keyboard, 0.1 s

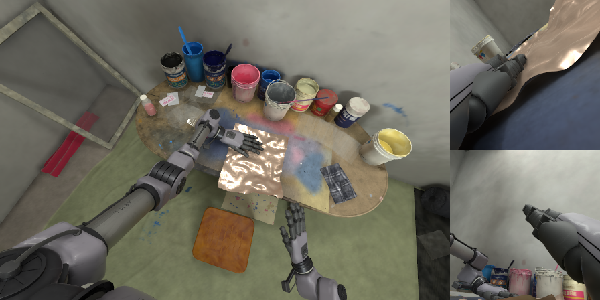R 170 670 42, -58 29 76, 18 -87 46, 30, tips 56 104 75, 30 143 97, 5 153 102, -20 144 97, -45 124 84. L 77 793 363, 40 91 -11, -88 41 26, 31, tips 56 -104 74, 31 -146 92, 5 -154 101, -20 -145 97, -45 -123 84. Base. Camera 1247, 0 91 42, 100 0 0

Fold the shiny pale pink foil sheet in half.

L> x3 B -1 0 -0.1
